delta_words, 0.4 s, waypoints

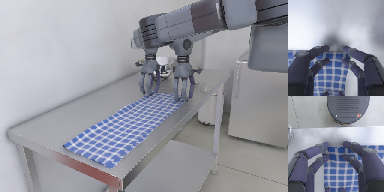R 189 430 1102, 5 100 -3, -53 0 -85, 39, tips 22 -29 176, 22 29 176, -22 30 176, -22 -29 175. L 18 430 1216, -4 100 2, 53 0 85, 39, tips 22 29 176, 22 -29 175, -22 -29 176, -22 29 176. Camera 453, -1 35 93, 100 4 0

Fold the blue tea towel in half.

R right 0 tipaway 0 open 1t500500500i500500500m500500499r500500500 L left 2 tipaway 0 open 1t500500500i500500500m500500500r500501500
